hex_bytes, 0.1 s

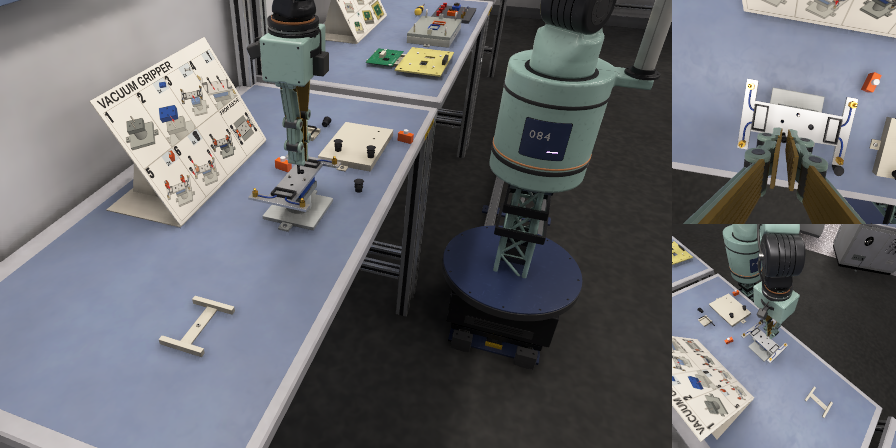R -76 522 959, -1 100 0, 31 0 95, 7. Base. Camera 682, 0 59 81, 100 0 0

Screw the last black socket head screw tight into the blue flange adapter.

83A7FF818805802634FF9800800800
